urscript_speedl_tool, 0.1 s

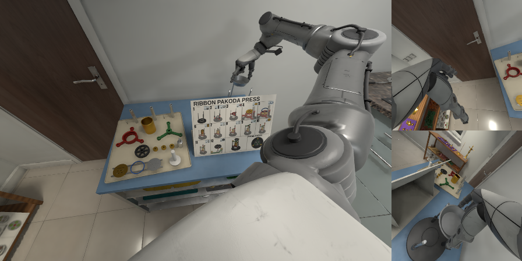R 253 386 689, -1 100 0, -99 -1 -17, 62, tips 10 -3 134, 17 102 136, 7 48 67, -12 46 60. L -560 178 176, 0 100 0, 57 0 -82, 104, tips 9 10 133, 25 -112 135, 7 -113 135, -11 -113 131. Base. Head -35 50. Camera 643, 0 77 63, 100 0 0

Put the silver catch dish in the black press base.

speedl(in_tool([-0.001, -0.002, 0.099, 0.00, 0.00, 0.00]), a=5) # right
rq_move(139) # right
set_thumb([0.000, 0.000, 0.000]) # right
set_index([0.000, 0.000, 0.000]) # right
set_middle([0.000, 0.000, 0.000]) # right
set_ring([0.000, 0.000, 0.000]) # right
speedl(in_tool([0.000, 0.000, 0.000, 0.00, 0.00, 0.00]), a=5) # left
rq_move(0) # left
set_thumb([0.000, 0.000, 0.000]) # left
set_index([0.000, 0.000, 0.000]) # left
set_middle([0.000, 0.000, 0.000]) # left
set_ring([0.000, 0.000, 0.000]) # left
set_base([0.000, 0.000, 0.00])
set_head([0.00, 0.00])
